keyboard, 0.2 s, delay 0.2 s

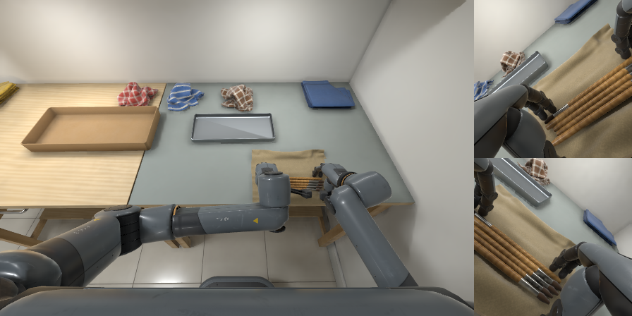R 286 612 322, 0 100 3, 0 -3 100, 70, tips 17 5 124, 28 92 125, 6 92 124, -13 40 67. L 104 612 324, 0 100 2, 0 2 -100, 73, tips 17 -3 124, 28 -93 125, 6 -93 125, -13 -41 67. Base. Head 0 54. Camera 629, 0 81 58, 100 0 0

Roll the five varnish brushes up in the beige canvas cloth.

R> s2 z9 thumb 0 -2 -1 L> s3 z8 thumb 0 1 0
